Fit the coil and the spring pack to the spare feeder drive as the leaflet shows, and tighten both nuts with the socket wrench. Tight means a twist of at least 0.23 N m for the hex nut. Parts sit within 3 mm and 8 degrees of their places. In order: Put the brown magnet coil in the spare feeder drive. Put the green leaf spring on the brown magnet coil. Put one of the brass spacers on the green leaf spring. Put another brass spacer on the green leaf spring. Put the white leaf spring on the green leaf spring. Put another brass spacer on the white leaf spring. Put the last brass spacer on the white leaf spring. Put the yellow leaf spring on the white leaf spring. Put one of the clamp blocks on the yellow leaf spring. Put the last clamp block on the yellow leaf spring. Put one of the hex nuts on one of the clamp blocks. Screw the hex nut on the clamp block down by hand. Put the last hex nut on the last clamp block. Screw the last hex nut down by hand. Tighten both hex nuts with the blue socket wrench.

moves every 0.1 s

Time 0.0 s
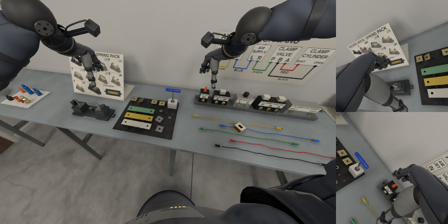C549 R542566356500600500483500599096t515488623i521606624m504606625r487607622l472604602e605498278 L429561352500600500517500402096t515512623i521394624m504394625r487393622l472396602e381550278

R501500499 L501500499
B500500496
B500500486
B500500471
B500500457
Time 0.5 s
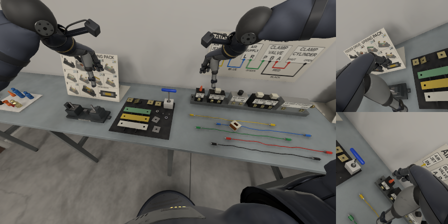C549 R542566356500600500483500599096t515488623i521606624m504606625r487607622l472604602e605498280 L429561352501600500517500402096t515512623i521394624m504394625r487393622l472396602e380550277

R504501498 L504500499 B500500446
B500500437
B500500430
L500501503 B500500426
B500500425
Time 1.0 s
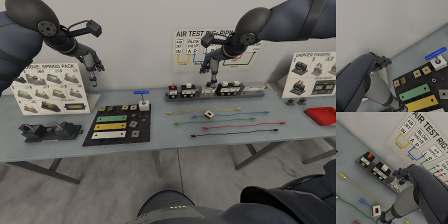C549 R542566357500600500483500599096t515488623i521606624m504606625r487607622l472604602e603498282 L429561353500600499517499402096t515512623i521394624m504394625r487393622l472396602e380550277

B500500427
B500500432
L500499498 B500500439
B499500449
L498500499 B500500462
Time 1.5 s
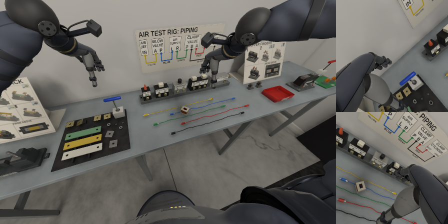C549 R542566357500600500483500599096t515488623i521606624m504606625r487607622l472604602e603498281 L429561353500600499517499402096t515512623i521394624m504394625r487393622l472396602e380550279

B500500476
R498499500 L498500499
R497500501 L497500499
hold
R499500500 L499501500
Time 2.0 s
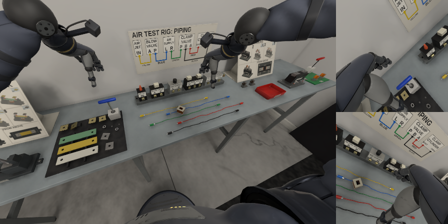C549 R542566358500600500483500598096t515488623i521606624m504606625r487607622l472604602e604498280 L429561353500600500517500402096t515512623i521394624m504394625r487393622l472396602e381550280

hold
hold
L501499500
hold
hold
